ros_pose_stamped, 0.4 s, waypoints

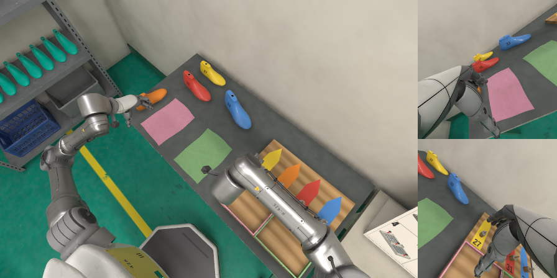R 560 -28 186, 0 0 -100, 100 0 0, 104, tips 9 -10 133, 25 112 135, 7 113 135, -11 113 131. L 486 463 160, 0 0 -100, -100 0 0, 104, tips 9 10 133, 25 -112 135, 7 -113 135, -11 -113 131. Base. Camera 354 -117 978, 26 31 -91, 65 -76 -7
right_pose: {position: {x: 0.5597, y: -0.0283, z: 0.1865}, orientation: {x: -0.707, y: -0.707, z: 0.000, w: 0.000}}
right_gripper: {position: 0.1037}
right_thumb: {thumb_x: 0.0088, thumb_y: -0.0099, thumb_z: 0.1331}
right_index: {index_x: 0.0249, index_y: 0.1122, index_z: 0.1349}
right_middle: {middle_x: 0.0065, middle_y: 0.1127, middle_z: 0.1353}
right_ring: {ring_x: -0.0114, ring_y: 0.1131, ring_z: 0.1313}
left_pose: {position: {x: 0.4864, y: 0.4632, z: 0.1604}, orientation: {x: -0.707, y: 0.707, z: 0.000, w: 0.000}}
left_gripper: {position: 0.1037}
left_thumb: {thumb_x: 0.0088, thumb_y: 0.0099, thumb_z: 0.1331}
left_index: {index_x: 0.0249, index_y: -0.1125, index_z: 0.1348}
left_middle: {middle_x: 0.0065, middle_y: -0.1126, middle_z: 0.1353}
left_ring: {ring_x: -0.0114, ring_y: -0.1132, ring_z: 0.1313}
base: {forward: 0.0000, left: 0.0000, turn_left: 0.000}

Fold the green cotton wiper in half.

right_pose: {position: {x: 0.5610, y: -0.0275, z: 0.1855}, orientation: {x: -0.707, y: -0.707, z: 0.001, w: 0.000}}
left_pose: {position: {x: 0.4877, y: 0.4638, z: 0.1592}, orientation: {x: -0.707, y: 0.707, z: 0.000, w: 0.000}}
base: {forward: -0.0320, left: -0.0323, turn_left: 0.000}
